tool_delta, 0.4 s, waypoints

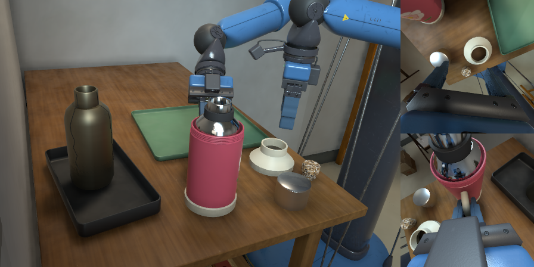R 47 341 673, 5 71 -71, -100 0 -7, 18. L 214 307 712, 0 100 0, 24 0 97, 84. Base. Camera 461, 3 46 89, 100 -7 0

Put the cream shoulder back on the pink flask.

R499500501500500500482 L516541557500500505500 B500500500
